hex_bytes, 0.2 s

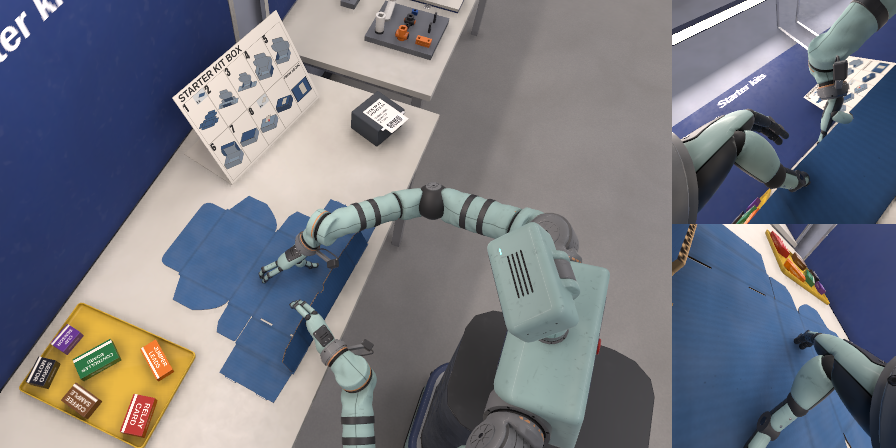R -116 1340 646, -2 100 0, -95 -2 -30, 81, tips 13 -31 88, 17 110 90, 3 112 90. L -75 1251 498, -52 61 59, 41 79 -46, 52, tips 13 -6 104, 18 -70 105, 4 -71 105. Base. Camera 2137, 0 86 51, 100 0 0

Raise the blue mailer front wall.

8008008008008008000008008008008008008008008008007CC7EE8A1800800800604800800800800800800800800800800800800
